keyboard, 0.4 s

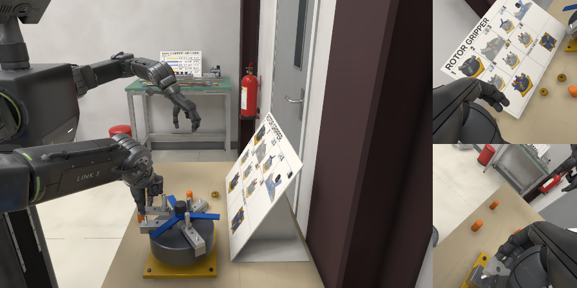R -175 404 600, 2 100 -1, 4 1 100, 16, tips 14 22 104, 21 51 106, 5 51 105, -9 36 47, -18 35 43. L -111 329 976, 0 100 0, -91 0 41, 55, tips 13 -5 104, 20 -73 106, 6 -73 105, -8 -34 56, -18 -33 50. Base. Camera 542, 0 38 93, 100 1 0

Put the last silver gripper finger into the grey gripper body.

R> f3 q2 l1 x15
